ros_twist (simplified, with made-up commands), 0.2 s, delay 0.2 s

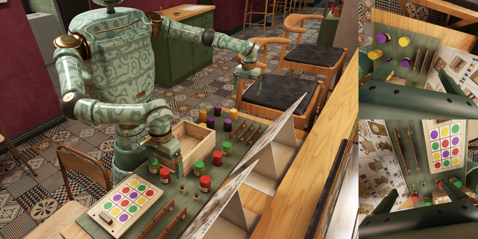R 569 -303 231, 0 0 -100, -100 0 0, 110. L 552 339 233, 0 0 -100, 100 0 0, 110. Base. Camera 1014 -724 813, -55 63 -55, 78 62 -7

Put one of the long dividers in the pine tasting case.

right_twist: {linear: {x: 0.003, y: -0.003, z: -0.090}, angular: {x: 0.00, y: 0.00, z: 0.00}}
right_gripper: {position: 0.110}
left_twist: {linear: {x: 0.003, y: 0.001, z: -0.085}, angular: {x: 0.00, y: 0.00, z: 0.00}}
left_gripper: {position: 0.110}
cmd_vel: {linear: {x: 0.000, y: 0.000}, angular: {z: 0.00}}
